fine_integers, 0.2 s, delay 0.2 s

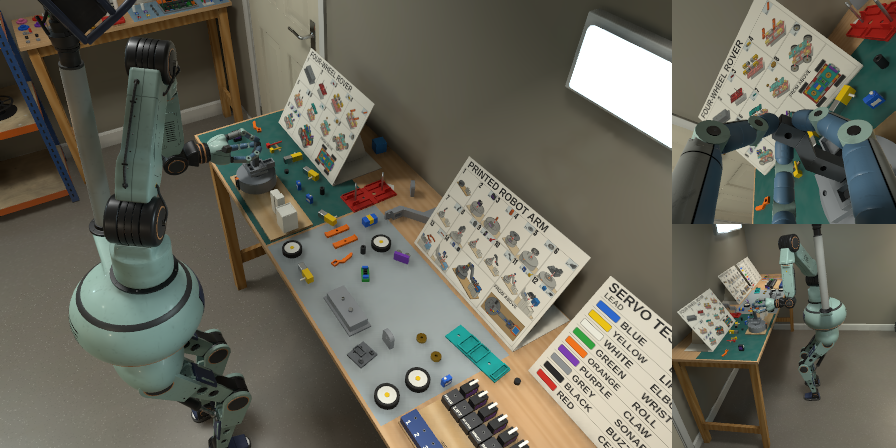R 383 279 1020, 99 -3 -13, -14 -8 -99, 16, tips 0 -13 145, 15 8 146, -15 9 146. Base. Camera -51 -1036 2008, 34 63 -70, 88 -48 -1
38330,27942,101962,-13556,12906,-12208,1606,0,-1346,14479,1534,810,14603,-1484,886,14565,0,0,0

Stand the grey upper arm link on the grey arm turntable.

37262,26982,101404,-12125,12512,-12083,154,0,-847,14179,-266,409,13702,369,324,13573,5,16,0
